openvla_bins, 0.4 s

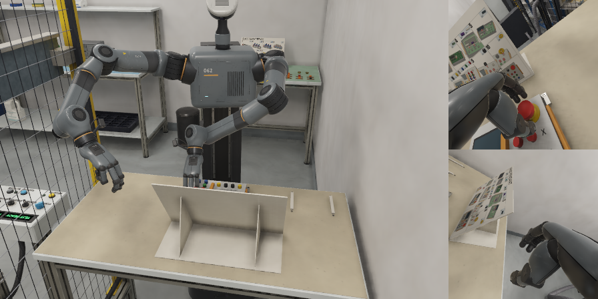R -357 104 1111, 0 89 45, 80 27 -53, 51, tips 16 13 124, 27 81 125, 6 81 125, -13 40 66. L -138 157 1444, 0 89 46, 5 -45 89, 50, tips 17 -14 123, 27 -80 125, 6 -80 124, -13 -41 66. Camera 863, 0 -89 -45

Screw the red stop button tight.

128 128 128 128 128 128 136 128 128 128 128 128 128 128 128 128 128 128 128 128 129 128 128 124 127 121 128 126 128 128 130 128 128 131 128 128 128 128
